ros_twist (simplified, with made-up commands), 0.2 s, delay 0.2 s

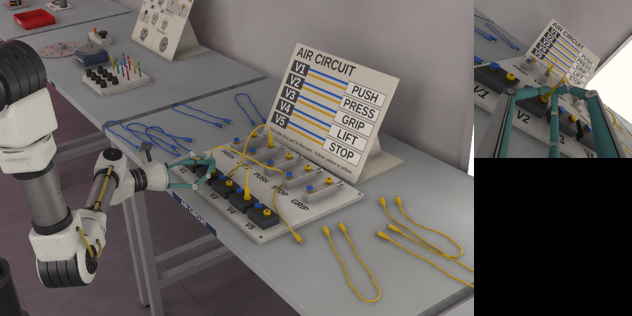R 613 -230 68, 84 -52 -13, -51 -85 11, 5, tips 0 -11 198, 6 6 197, -2 6 196. Base. Camera -690 -1006 902, 77 41 -48, 43 -90 -7

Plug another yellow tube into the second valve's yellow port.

twist: {linear: {x: 0.004, y: -0.003, z: -0.009}, angular: {x: 0.00, y: 0.00, z: 0.00}}
gripper: {position: 0.031}
thumb: {thumb_x: 0.000, thumb_y: 0.000, thumb_z: 0.000}
index: {index_x: 0.000, index_y: 0.000, index_z: 0.000}
middle: {middle_x: 0.000, middle_y: 0.000, middle_z: 0.000}
cmd_vel: {linear: {x: 0.000, y: 0.000}, angular: {z: 0.00}}
